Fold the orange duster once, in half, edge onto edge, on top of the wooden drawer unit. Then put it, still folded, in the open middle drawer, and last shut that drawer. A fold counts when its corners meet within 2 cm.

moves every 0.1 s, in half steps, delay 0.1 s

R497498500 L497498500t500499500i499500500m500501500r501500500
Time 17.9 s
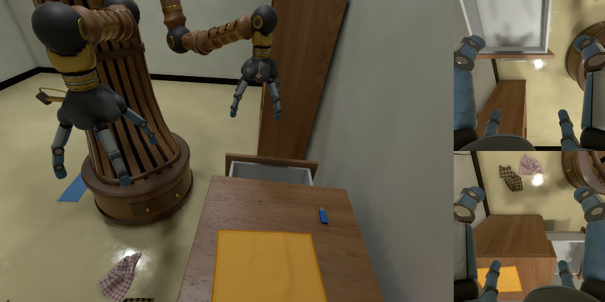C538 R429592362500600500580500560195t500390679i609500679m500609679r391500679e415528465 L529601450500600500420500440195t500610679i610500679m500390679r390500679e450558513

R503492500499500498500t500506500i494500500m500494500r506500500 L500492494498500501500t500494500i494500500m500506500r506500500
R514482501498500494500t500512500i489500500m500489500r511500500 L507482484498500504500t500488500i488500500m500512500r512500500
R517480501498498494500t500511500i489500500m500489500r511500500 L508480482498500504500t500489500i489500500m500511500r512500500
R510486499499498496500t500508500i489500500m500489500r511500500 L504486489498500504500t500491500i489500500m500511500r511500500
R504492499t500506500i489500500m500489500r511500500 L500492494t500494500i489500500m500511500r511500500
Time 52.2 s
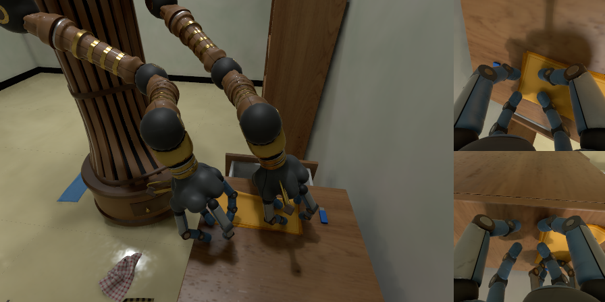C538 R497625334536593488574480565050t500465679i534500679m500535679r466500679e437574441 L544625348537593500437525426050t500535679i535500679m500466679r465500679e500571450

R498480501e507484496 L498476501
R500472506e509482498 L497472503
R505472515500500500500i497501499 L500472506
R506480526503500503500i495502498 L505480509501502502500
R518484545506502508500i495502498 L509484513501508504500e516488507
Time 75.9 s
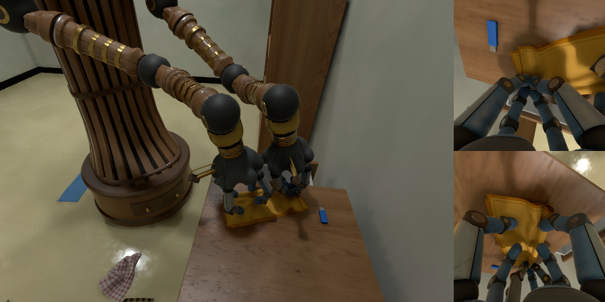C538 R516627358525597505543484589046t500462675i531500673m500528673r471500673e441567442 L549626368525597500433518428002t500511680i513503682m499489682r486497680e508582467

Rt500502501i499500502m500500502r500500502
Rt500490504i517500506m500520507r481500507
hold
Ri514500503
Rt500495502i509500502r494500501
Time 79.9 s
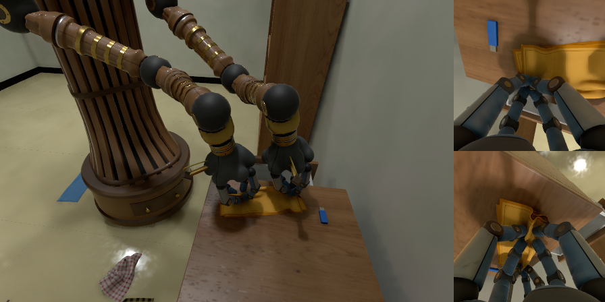C538 R511627362525597506543483589018t500482678i518501678m500520679r482500680e440570447 L549626368525597500433518427002t500511680i513503682m499489682r486497680e508582466

R492506506t500504501i496499501m500494500r506500500
R492506506t500503501i497499501m500494500r507500499
R491506505t500504501i496499501m500494499r507500499
R491508505t500504500i495499500m500492498r508500498
R491508505t500501500i495499500m500491498r510500500
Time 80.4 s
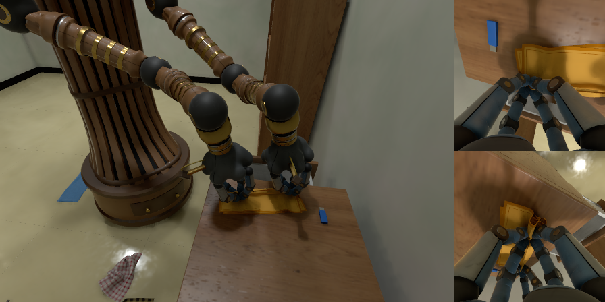C538 R510627363526596506543483589008t500487679i513502680m500515681r487499681e440571449 L549626368525597500433518428002t500511680i512503682m499490682r486498680e508582466

Rt500499499i499498499m500494498
R493508504t500507497i491498495m500489494r513501492 Lt500490494i482496490m501517490r515502492
Rt500512494i485498491m499482489r520501485 Lt500488494i480496489m501519489r517502491
Rt500516492i479498487m499476485r525502481 Lt500487493i478496487m501521488r519502489
Lt500486492i476496486m501523486r521502488
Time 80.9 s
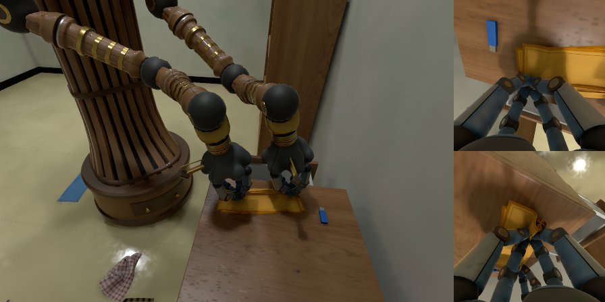C538 R509627363526596506543483589004t500489678i512504679m501513680r490497681e440571449 L549626368525597500433518428001t500511680i512504682m499490682r486498680e508582466

R496504501r524503485 Lt500484491i474496484m501525485r523502486
Lt500484490m501526484
hold
R496496501501502502500 L498490501
R497488503501504502500 L498482504500498497500
R497478503500506503500 L498474504500496497500
R497470505500506503500 L497470505500496500500e509484495
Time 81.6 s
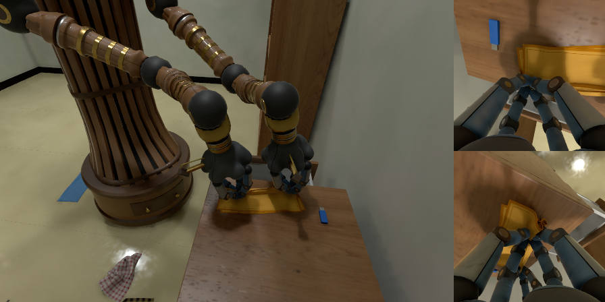C538 R509625364524597506545483587004t500489679i511504679m500513680r489498681e440570450 L549624368526597501435518427001t500511680i512503682m499490682r487497680e509582466

R498468504500506503500t500511493i482496490m500480488r522502486 L497468505500496500500
R498470504500506503500t500507496i488496494m500486492r516502491 L498472504
R498480504t500506497i490496495m500488493r514502492 L497482503500498500500
Lt500486492i476497485m501523486r521503488
Lt500490495i482497490m501517491r515503492
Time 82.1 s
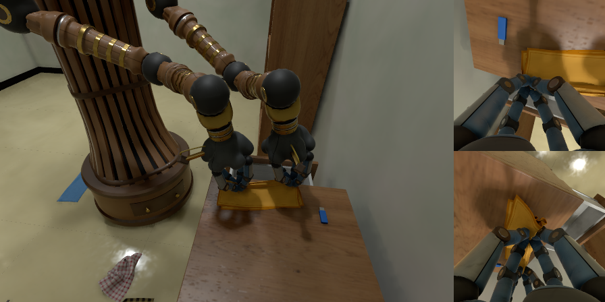C538 R509620365523597505549484586005t500489679i512504679m500513680r489498681e441568451 L549618369526597501436518425001t500511680i512503682m499490682r487497680e510580466

Lt500491495i484497491m501515492r513503493
hold
Lt500491495
R498490501500502500500 L498490501
R498476504500506500500 L497476503500498500500
R499458508501510502500e508476503 L497460508500496500500
R500442513500512503500e512466508 L495444512502494499500
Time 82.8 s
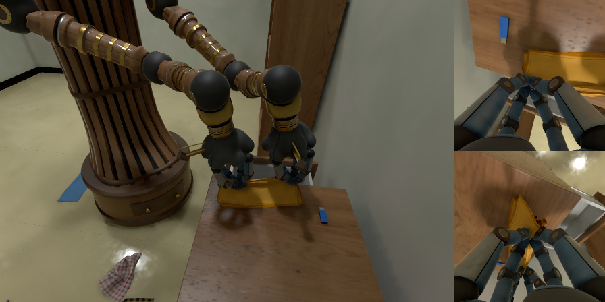C538 R509617365523597504552484584005t500489679i512504679m500513680r489498681e441567451 L548615370526597502437518424002t500511680i512503682m499490682r486498680e510579466

R505440527498514504500t500508496i489496494m500487493r515502491 L501446523499494498500
R513456546495516504500 L508460538496498501500t500490495i482497490m501518491r515502492
R525480566490518503500t500509495i487496493m500485492r517502490 L521484556491506502500t500488493i480497488m501520489r517502490
R532498583483520504500t500510494i485496491m500483490r519502488e487518580 L530500566483514501500t500487493i478497487m501522488r519503489e522546581
R535510594479520503500t500511493i483496490m500481489r521502487e480524588 L534512571479518503500t500486492i476496486m501523486r521503488e517558596
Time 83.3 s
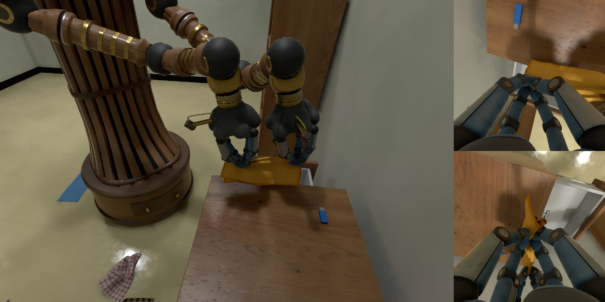C538 R515606379520598493566492575004t500489679i512504679m500513680r489498681e442564466 L553606381525596493435512425001t500511680i512504682m499490682r486497680e515583478

R537516595479518503500t500512493i481496489m500479488r523502486e477528578 L535516572480518504500t500484491i474496484m501525485r522503487e507558594
R535524591479516503500t500514492i479496487m500478486r525502484e475530563 L534524571481516503500t500484490i473496483m501526483r523502485e497558589
R534536586479516503500e473530555 L533534566481516503500m501526484r523502486e487560587
R531552576481516503500 L529552559481516503500e477562580
R525570563483512504500 L526570549483512504500e466562571
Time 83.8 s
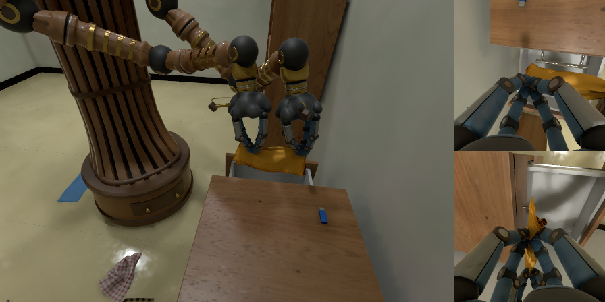C538 R524613400515595473576506564003t500489679i511504679m500512680r489497681e436571483 L562613397521594473425498434001t500511680i512504682m499491682r487497680e515596498

R518586545486508502500 L519588534487508503500t500486492i476496485m501523486r520503488e457558555
R511596528490504501500 L510596521491504502500t500487493i478496487m501521488r518503490e454552539
R503602513494500502500 L502602512493502501500t500489494i480496489m501519490r516503491e455546528
R501604504494500502500 L502604506493500501500t500487493i478496487m501521488r518503489e454540521
R501604502494500502500 L500604503494500502500t500486492i476496485m501523486r521502488e456536514
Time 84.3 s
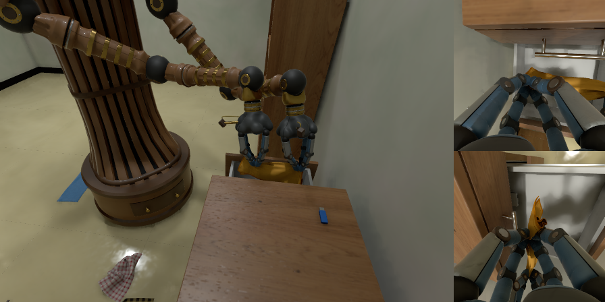C538 R528639409509592463579516559003t500489679i511504679m500512680r489497681e430581486 L565639404516591463421489439001t500511680i512504682m499490682r486498680e505611512

R498604501494500502500 L498604501494500502500t500484491i474496484m501525485r522502487e459532511
R500602503493500501500 L497604503493500501500i473496483m501526484r523503486e461530513
R498600504493500501500 L498600507493500501500e464526513
R499588508 L501588510496500501500
R499574511 L502574512
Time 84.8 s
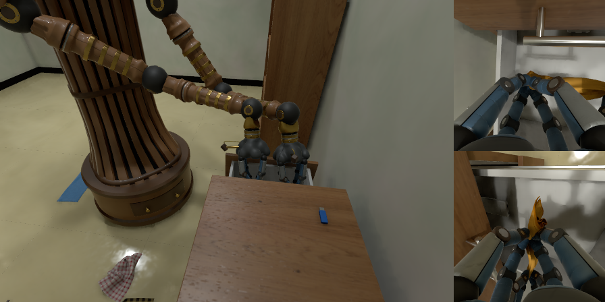C538 R528670410506590457579522557003t500489679i511504679m500512680r489497681e427589477 L566669405513590457421483441001t500511680i512504682m499491682r487497680e493620516

R501562517503500497500 L501562517
R502558524504500499500 L501558526502500499500
R503552531507498499500 L503550534506500498500t500486492i476496486m501523486r520503488
R503544534513498497500 L501544536512500498500t500490495i482496490m501517491r515503492
R503536537517500496500 L503536537519498497500t500491495i484496491m501514492r513503493e508496503
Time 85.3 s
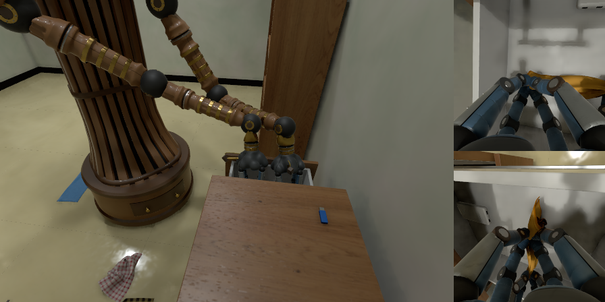C538 R530686417507592462579518558003t500489679i511504679m500512680r489497681e428590470 L567685412513591461421486440001t500511680i512504682m499490682r486497680e488623517

R503528537525500495500 L504530539525498495500
R503524537530500495500 L506524537529500497500i483496490m501516491r514502492
R503522534533500495500 L503524534531500497500
R502522530529500497500t500512493i481496489m500480488r523503486 L502522530529500497500t500489494i481497489m501519490r516503491
R500522521523498496500t500514492i480496487m500478486r525503484 L501520520523500496500t500488493i478497488m501521488r518503490
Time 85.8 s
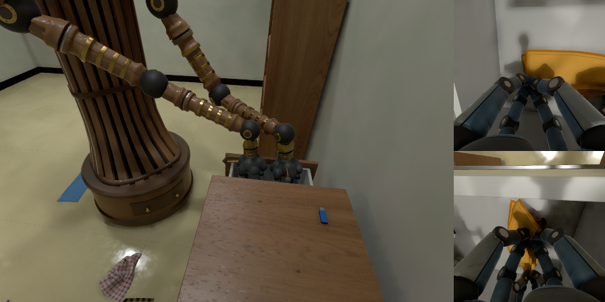C538 R531694428510598485580501560004t500489679i511504679m500512680r489497681e430588467 L568693422517597485421504439001t500511680i513503682m499490682r486497680e492621515

R499518508517498496500t500512493i482496489m500481488r522503486 L499518508516500497500t500487492i477497486m501523487r520503488
R497514497512500498500t500513492i480496488m500479487r524503485 L499514498512500498500t500491495i483497490m501516491r514503492
R498510494509500498500t500512493i482496489m500481488r522503486 L496510493509500498500i484497491m501515492r513503493
R496506493506500498500t500508496i488496494m500487493r516503491 L498506494506500498500
R497504497504500499500t500506497i490496495m500489494r514503493 L496504495503500500500
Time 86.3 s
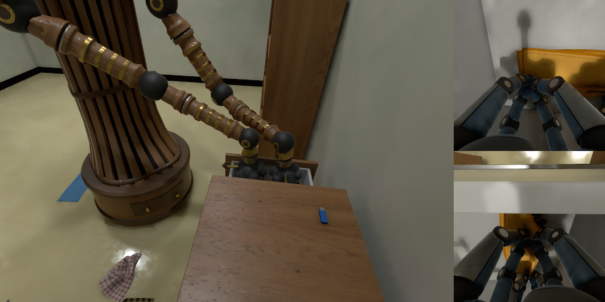C538 R531698428512599496579493560004t500489679i511504679m500512680r489497681e431588461 L568698423519598495421512440001t500511680i513503682m499490682r486497680e494619512

L499500498
Rr514503492
Rt500507496
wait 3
R496496501
hold
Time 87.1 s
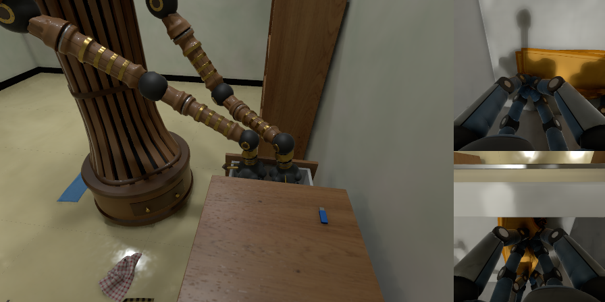C538 R531698428512599497580492560005t500488679i512504679m500513680r489498681e431588460 L568698423519598495421512440001t500511680i513503682m499490682r486497680e495618510

R497496500
hold
hold
R497500500 L500500500
R497504500 L500504500
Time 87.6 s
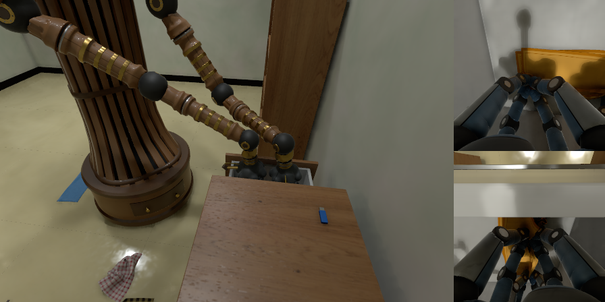C538 R531699428512599497579492560005t500488679i512504679m500513680r489498681e431588460 L568698423519598496421512440001t500511680i513503682m499490682r486497680e495618510

R496504501 L500504500
R496502501 L497504500
R496502501t500508496i489496493m500487493r515502491 Lt500490495i481497490m501517491r515503492
Rt500509495i487496492m500485492r517502490 Lt500488493i479497488m501519489r517503490
Rt500510494i485496491m500483490r519502489 Lt500487493i477497487m501521488r519503489
Rt500512493i483496490m500481489r521502487 Lt500486492i476497485m501523486r521503488
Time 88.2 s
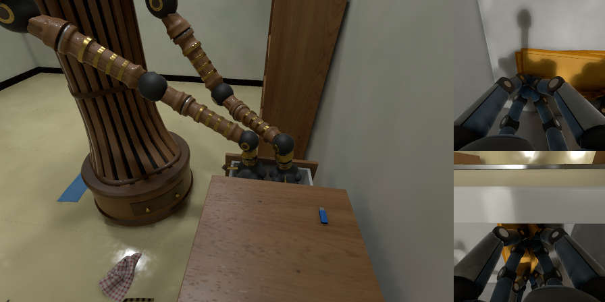C538 R531699428513599497579492560004t500489679i512504679m500513680r489498681e431588459 L568699423519598495421512440001t500511680i512503682m499490682r486497680e495618510

Ri482496489m500480488r522502486 Lt500485491i474497484m501525485r522503487
R498500501t500503496i491496493m500490492r512502491 L501502502t500493494i483497489m501515490r514503491
R501500502t500486499i512496498m500511497r488503497 L503502503t500511500i504497496m501495496r496503496
R501500502t500471502i528497501m500528501r471503499 L503502503t500517501i518496498m501477500r483502499
R501496502499500498500t500476501i531498501m500531501r467503501 L504500502t500521500i521496498m501477498r480502500
R501496502t500473502r476501501 L504498502t500520501i520498500m500479499
R500500503t500481500i514500501m500510500r490500500 L503498503t500516500i509500500m500491499
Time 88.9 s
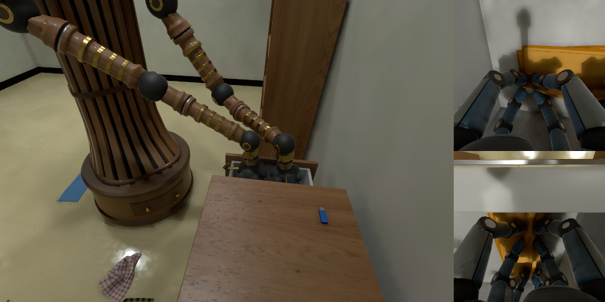C538 R533699428513599496579492560053t500465678i536500678m500537679r463500679e432586456 L570699423519598495421512439035t500527678i528500678m500472679r472500678e496618510

R500500500t500484500i510500501m500503500 L503500503t500511500i502500500m500497500r495500501
R500500500499500498500 L503500503t500505500m500501500r498500500
R501500502t500501500i499500500m500495499r505500499 L504500502t500493499i492500497m500509497r507499498
R500500503t500511499i489500498m500488496r513500496 L504500502t500486497i486500494m500515493r515499494
R501500502500500497500t500517496i481501494m500481493r519500492 L503498503t500485495i483500492m500517491r518500492
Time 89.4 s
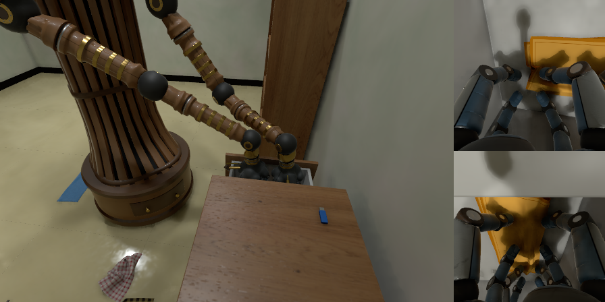C538 R534699428513599496580492560071t500450678i543499677m500541678r460500678e433585453 L571699424518598495421512440043t500534677i530500677m500471677r471500677e496617510

R501498502t500513497 L503496503m500512494
R501496502t500509498i488500496m500490496r510500496 L505498503t500507504i512500506m500487506r487500506
R501494502499500498500t500494504i515500506m500516506r483500507 L505498503
R501496502 L501498502
R501498502
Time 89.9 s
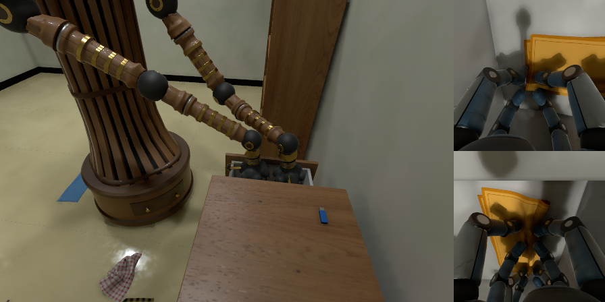C538 R535699428514599495579492560042t500465676i527500674m500527673r474500673e433584452 L573699424519598496421512440037t500530677i528500677m500473677r473500677e497617510

R500500500500500497500t500496501i508500502 L498502501t500503501r496500501
R496500501t500497501i507501502r498500500 Lt500502501
Ri507501502 Lt500503502r496500502
R494500502i507501503 Lr496500502
Rt500498501i507501503 L497502500r495500502
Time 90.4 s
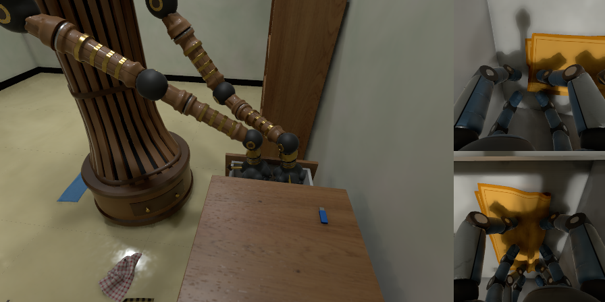C538 R537699429515599495579491560065t500458678i540499677m500542679r458500679e434581447 L573699424519598495421512440044t500532678i533500679m500467679r469500678e497617510

Rt500498501i507502503 L497502500
Rt500498501i508502503
Lt500504502
Ri508502503 Lr495501502
R495494504i509502503 L498494501
R497480505 L498480504t500504501
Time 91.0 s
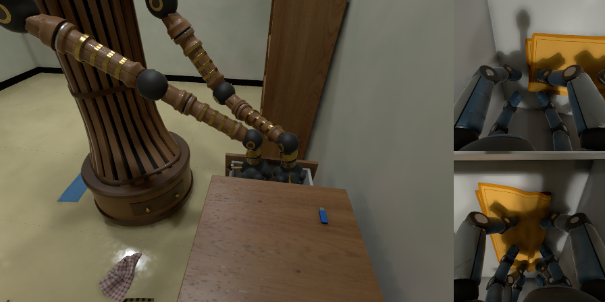C538 R537698428515599495579491560066t500456679i543500679m500542679r457500679e434582449 L573698424518598495421512440046t500533680i533500679m500467679r466500679e497617510

R497460508t500500499 L498460507
R495440510t500501499i499500499 L499438508t500499499r501500499
R496422511i495499498 L501422510t500498499r503499499
R498408513t500501500i494499498 L501408510t500498499e516490513
R499412514498500501500 L502412512e519488510
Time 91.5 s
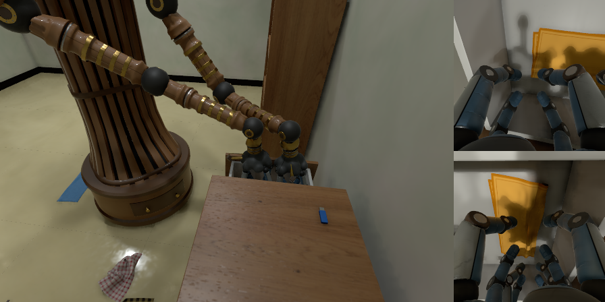C538 R537682431516599495579490560066t500457679i545500679m500542679r457500679e431586471 L573682427519598495421512440047t500534679i533500679m500467679r466500679e497617514

R499432511 L501430510t500499500e517488504
R497460505 L500460506t500499500
R498482501 L501482502
hold
hold
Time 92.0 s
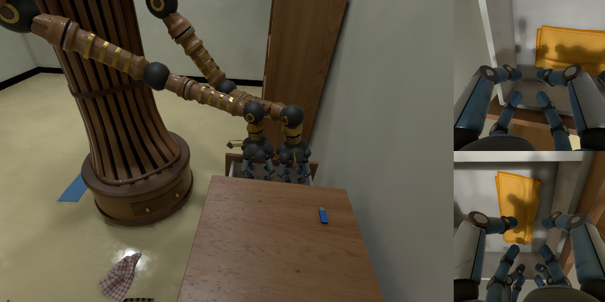C538 R537672433515599495579491560065t500457679i543500679m500542679r457500679e431584476 L573672428519598495421512440046t500533679i533500679m500467679r467500679e499616515

R496494501 L497496503t500499500i499500500r502500500
R481480503500502500500 L492484506498500501500t500494500i493500500m500506501r507500500
R463464506500506500500e482510544 L488470513496500501500t500488500i488500500m500511501r512500500
R444446508500510500500e472514566 L480454520493500504500t500488500i487500500m500512500r513500500
R430432507500512500500e465516570 L474446525491500505500t500498499i497500498m500504498r504500498
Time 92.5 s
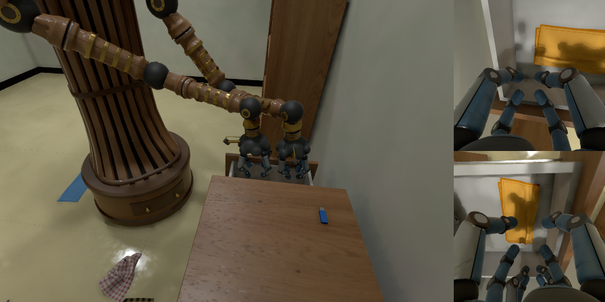C538 R530665434515599494582491557065t500457679i543500679m500542679r457500679e427587486 L571666430517598492421509439027t500522679i523500680m500476680r477500680e497618518

R420434495498512501500e463520558 L468448533491500505500t500494497i490500495m500510495r510500495
R414442479500512503500e465520543 L459458538491500505500t500496500i496500500m500505500r504500500
R411456463500514503500e471520528 L453472540491500505500t500495498i494500498m500506498r507500498
R410464453500516503500e476518515 L450480543490500506500t500493497i490500495m500510495r511500495
R412470446500516503500e481518506 L447486545488500508500t500500501i500500501m500500501r499500501
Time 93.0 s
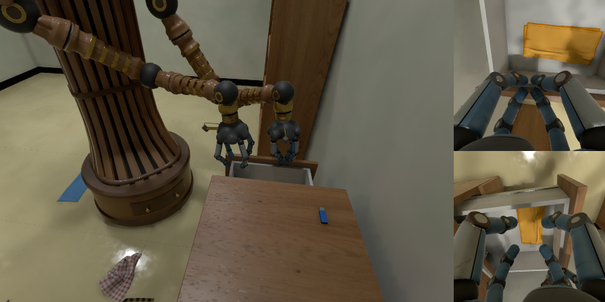C538 R507650427515598492588490547065t500457679i543500679m500542679r457500679e416593498 L560656440513598482421500439010t500516676i514500676m500486676r487500676e486625526

R411476439500516503500e486518499 L445490547487502509500t500500501i499500500m500501500r501500500
R413478438500516503500e489516493 L445494547489502509500t500496498i494500497m500507497r506500497
R413478438500516503500e491516489 L444496548491500508500t500501501i503500502m500498502r497500502
R414480437500516503500e494514487 L442498547490500506500r495500503
R413482435500516503500e499514483 L444498545490500506500
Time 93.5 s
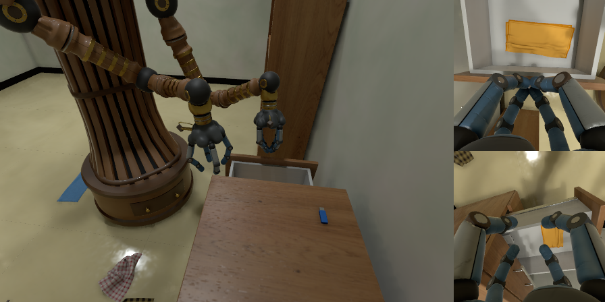C538 R484644411514599490594490533065t500457679i543500679m500542679r457500679e412598498 L545654453507595471421488440011t500516678i515500677m500485678r485500678e465634529

R414480434500514503500e500512479 L445498544491500508500
R414482434501516502500e502512475 L444502545489500509500
R416482432501516502500e507510471 L445506544488500508500
R419482430498518501500e512502471 L447510543488502508500
R425482430498518501500e531478478 L452516539491502508500
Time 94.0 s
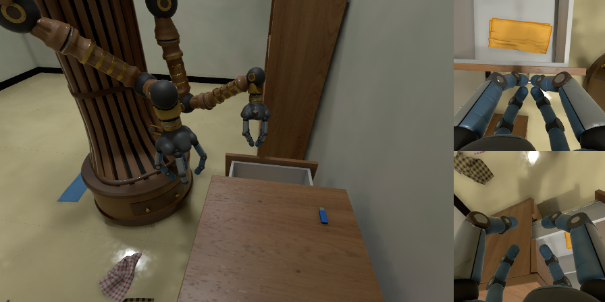C538 R463640395512599489597491521065t500457679i543500679m500542679r457500679e412601493 L532655464502592461422477442014t500517679i517500679m500483679r483500679e447638526

R432486432500516500500e536474474 L456524535492500506500
R436490431500514503500e533482461 L461536528494500505500
R443492427500514503500e543468461 L467544523495502504500
R453494424498514501500e543468455 L476562515498500504500
R461496420498516501500e534482442 L482576510495500504500
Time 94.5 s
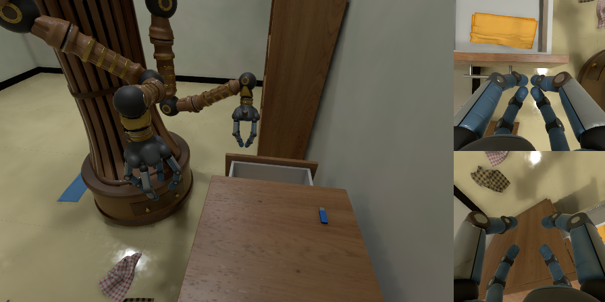C538 R445637374510599488599491505065t500457679i543500679m500542679r457500679e423593482 L521666472497589454423469445014t500517679i517500679m500483679r483500679e426638517

R462498419498518501500e525490434 L484580503495500504500
R467498421499518498500e521490432 L485574497495500504500
R470498434499514498500e514494443 L488556492
R476498447497510500500e509498453 L491538484
R481498456497508500500e507496459 L492520470
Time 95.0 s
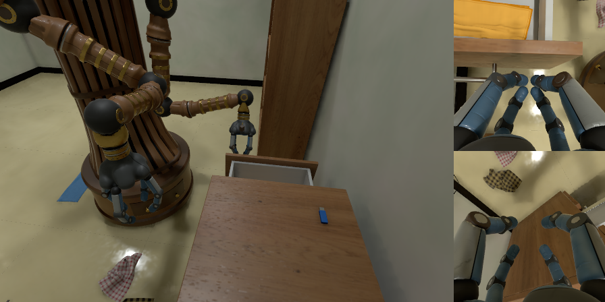C538 R436637354508599487599491491065t500457679i543500679m500542679r457500679e428591465 L518684470494587451423465446014t500517679i517500679m500483679r483500679e419637514

R483498462498506501500 L492510460
R487498472500506500500 L491502452
R490500482499504498500 L492500451499500498500
R494500490499502498500 L490500442496500498500
R495500491 L489500438493500501500i503502501
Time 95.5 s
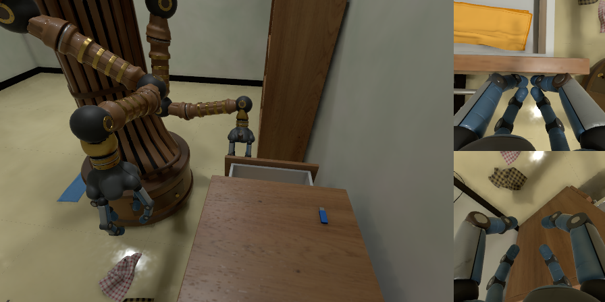C538 R433637347507599486599491487065t500457679i543500679m500542679r457500679e429590459 L516686458495586450423464447013t500516679i515498678m500483679r483500679e419637514

R496498493 L489500428487500500500i504502502
L488500421484500500500t500502501i504503502
R499498498 L486498419484500500500
R497498500 L486498419486500499500i504503502e506500495
L489498420487500500500t500503501e509500495
